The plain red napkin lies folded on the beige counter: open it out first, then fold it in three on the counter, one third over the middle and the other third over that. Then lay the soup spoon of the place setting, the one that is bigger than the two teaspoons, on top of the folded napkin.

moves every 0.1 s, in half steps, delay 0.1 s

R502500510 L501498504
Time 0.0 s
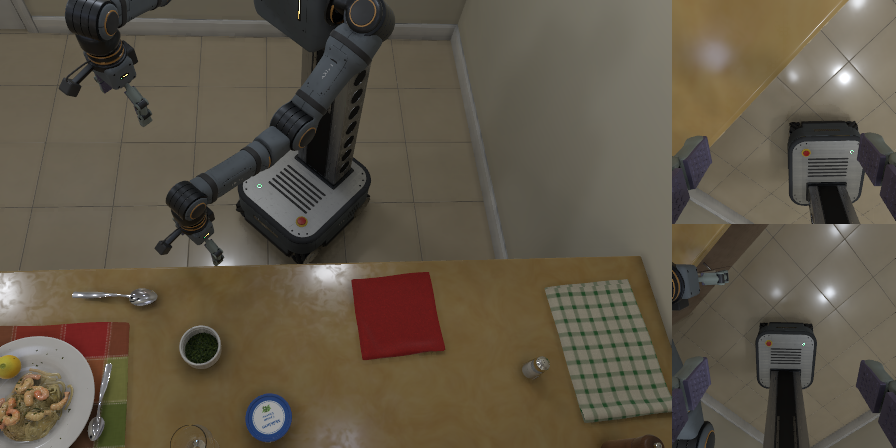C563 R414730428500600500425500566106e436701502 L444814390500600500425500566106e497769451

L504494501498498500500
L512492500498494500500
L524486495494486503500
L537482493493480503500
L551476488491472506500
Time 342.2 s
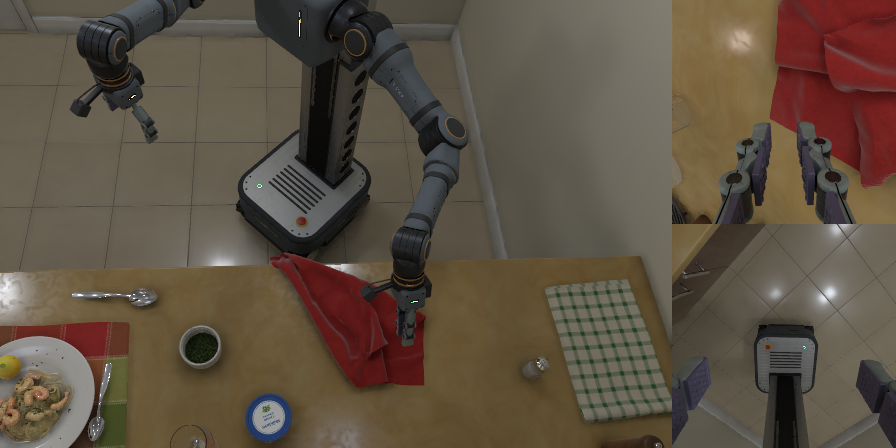C563 R414746428500600501425500566106e436714502 L562794335509585448479552583021e583758441

R502558510e500564498 Le486560489
R502554508e500560500 Le483560487
R502550508e500556500 Le481556487
R502546508e500550500 Le481552487
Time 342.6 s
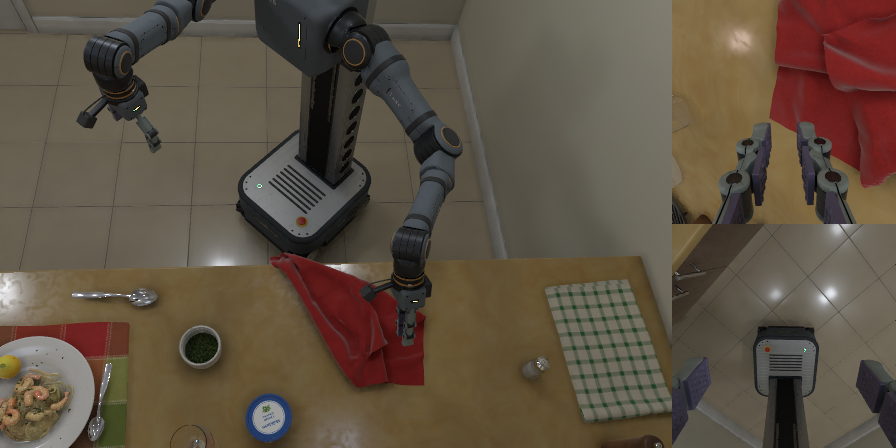C563 R414754428500600500425500566106e436724502 L562794335509585448479552583021e581766439

R502544508e500546500 Le481550487
R502540508e500542500 Le481546487
R502536508e500538500 L501500506e481542487
R502532508e500534500 Le482538489
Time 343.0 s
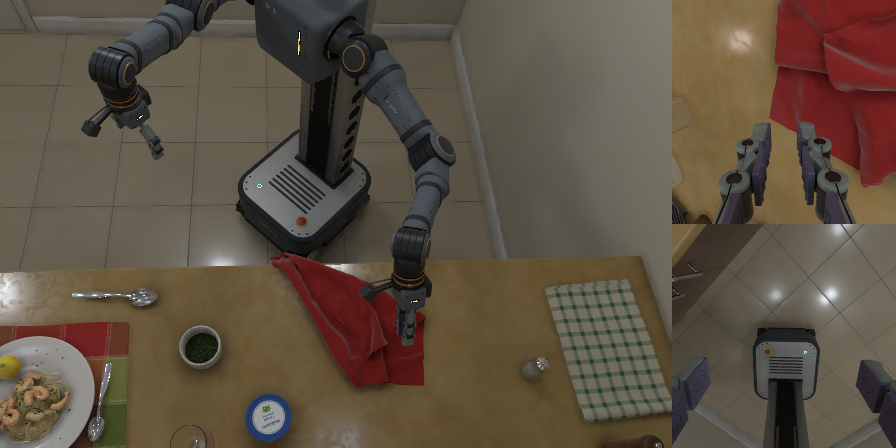C563 R414761428500600500425500566106e436730502 L562794335509585448479552583021e579773438

R500528508e500530500 Le484534489
R500524508e500526500 Le484530491
R500520510
R502514510e500518500 Le488520492
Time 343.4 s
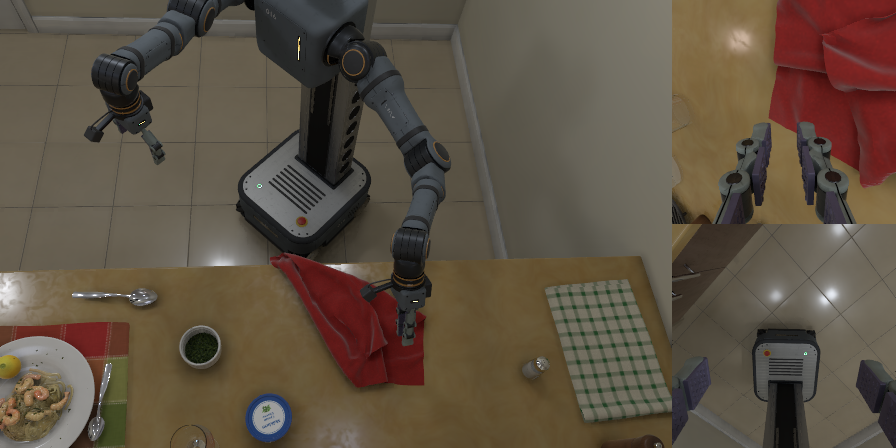C563 R414765428500600500425500566106e436735502 L562794335509585449479552583021e578777437

R502510508
hold
R502504508
hold
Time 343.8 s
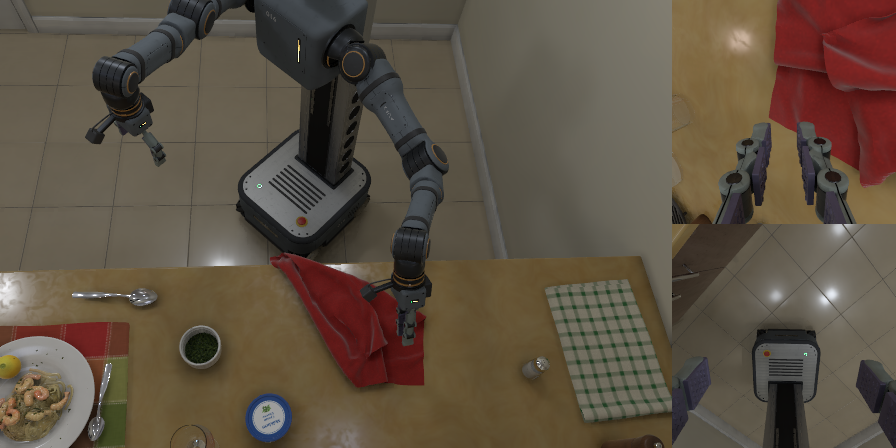C563 R414767428500600500425500566106e436737502 L562794335509585448479552583021e577779436

hold
L499500504500500500540
L494500501500498502500
L488502500501494504500
L479504496502490508500
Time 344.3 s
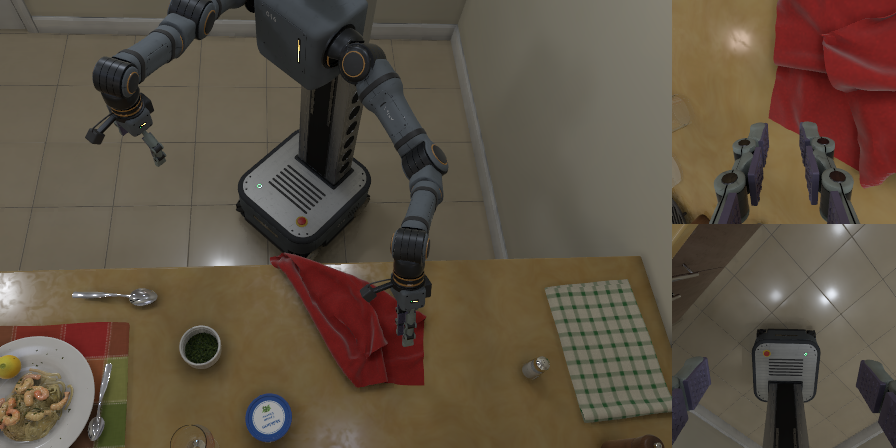C563 R414767428500600500425500566106e436737502 L562794335509585449479552583032e576779436

L468506492502484512500
L459510490503480516500
L451510487503478518500
L451510487503478518500
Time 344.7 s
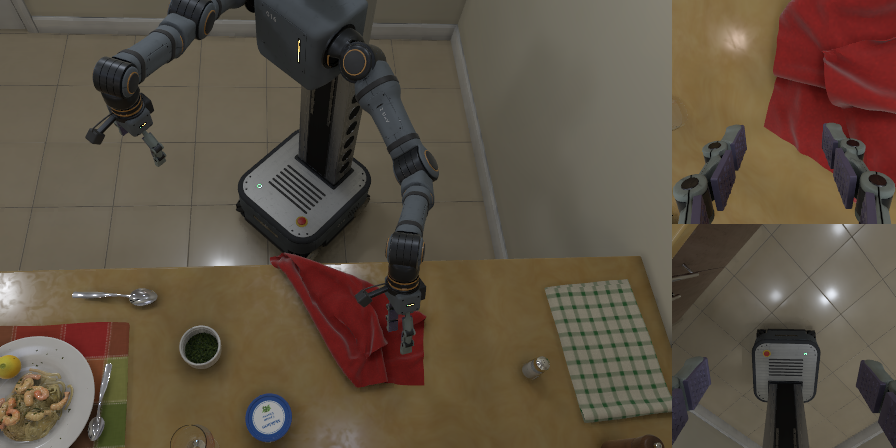C563 R414767428500600500425500566106e436737502 L558795333508586450470550582061e570782433

L453508489503480516500
L462506491503482514500
L470504494502486510500
L481502498
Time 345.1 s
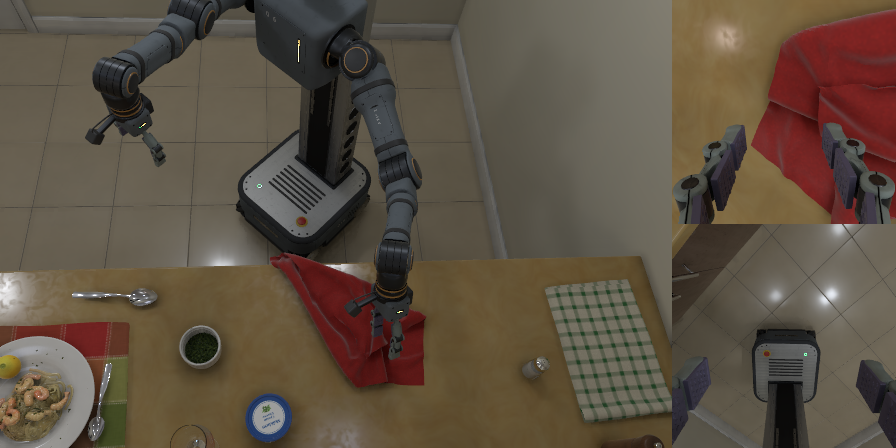C563 R414767428500600500425500566106e436737502 L551797331506588453457545579061e561783430

hold
hold
hold
hold
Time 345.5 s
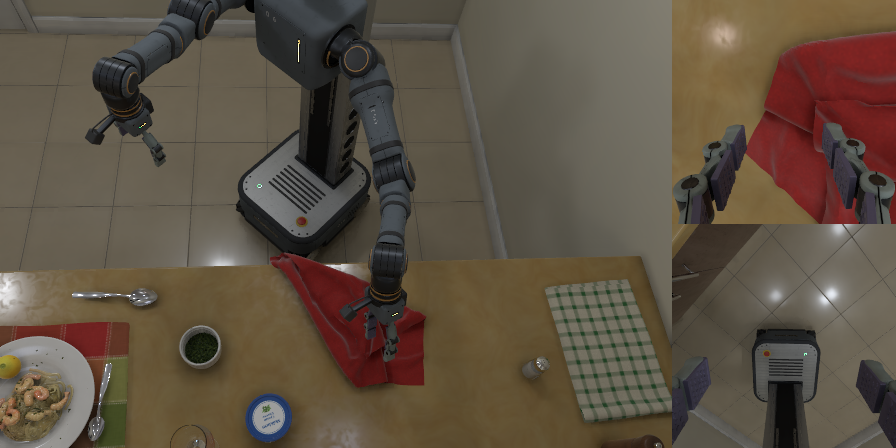C563 R414767428500600500425500566106e436737502 L549798330505588454453543577061e558783429

hold
hold
L503498504
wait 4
L499498506500496502496
L500498508499490506500
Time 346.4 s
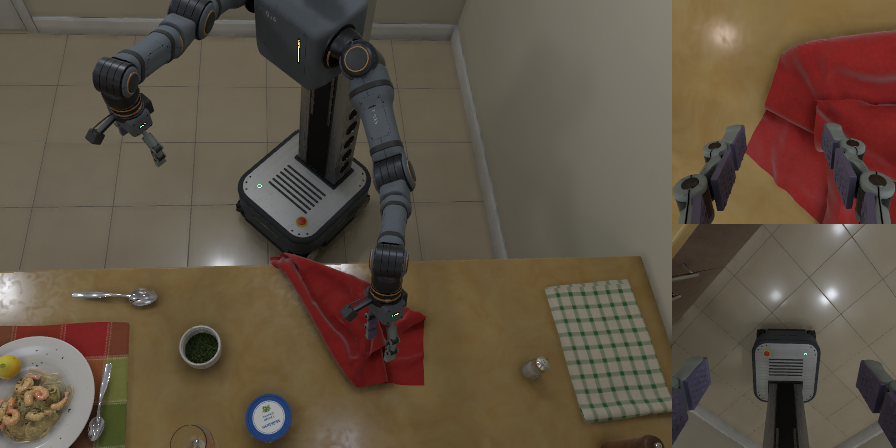C563 R414767428500600500425500566106e436737502 L549798330505588454453543577061e558783429

L500500510498482511500
L500500512499476515506
L501502514499468516500
L499502516498464521500
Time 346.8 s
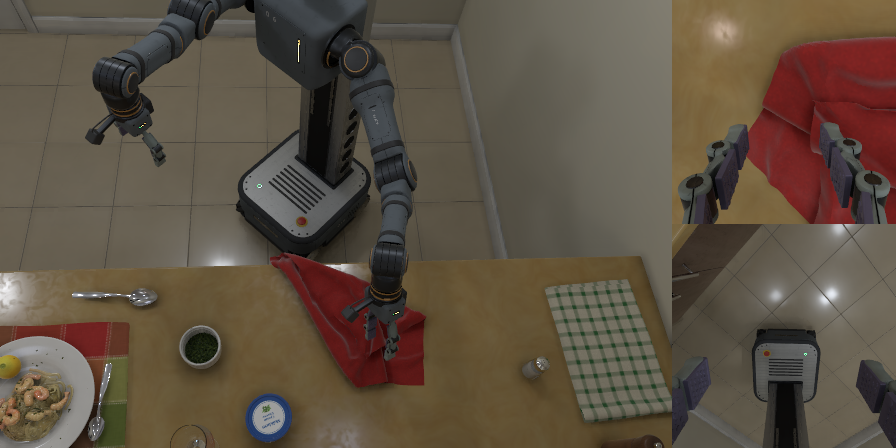C563 R414767428500600500425500566106e436737502 L549798331505588454446542573057e559784429

L499502516498460521500
L499502516498460523500
L499502516498458523500
L499502516498458523500
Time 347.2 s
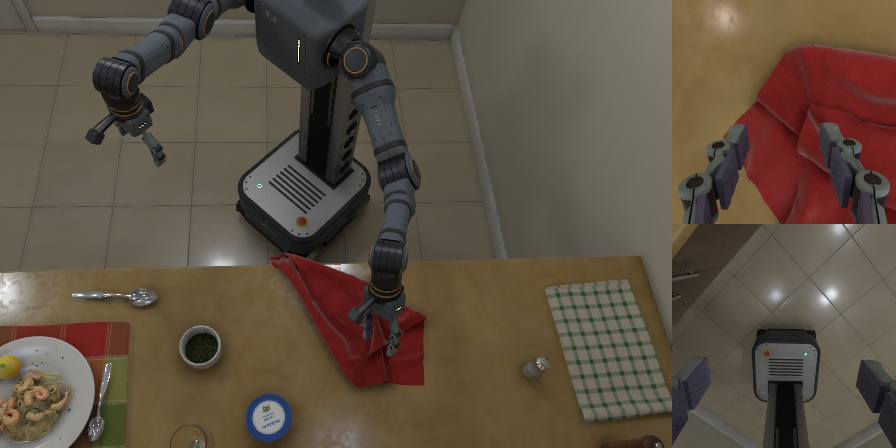C563 R414767428500600500425500566106e436737502 L549799332505589454429536561057e562784430

L499502516498458523500
L499504518498460523500
L499502518498460523500
L499502518496460523500
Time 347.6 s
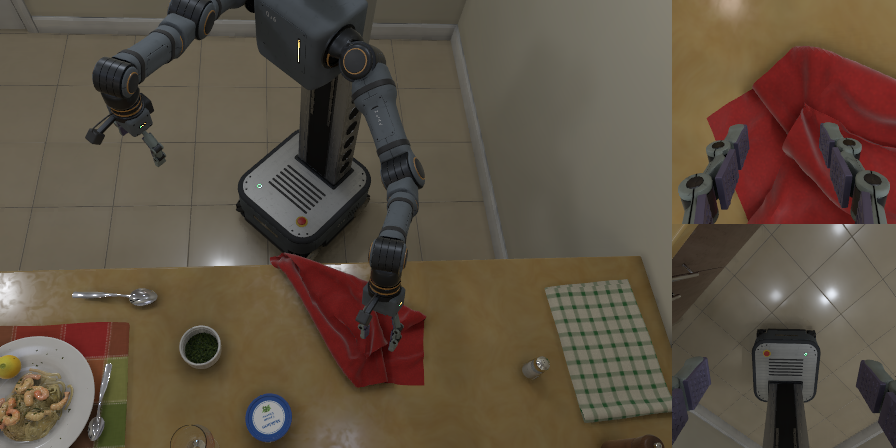C563 R414767428500600500425500566106e436737502 L549799334504589454414527543057e564785432

L499502516497458525500
L499502516499458525500
L499502516499458525500
L499502516498460523500
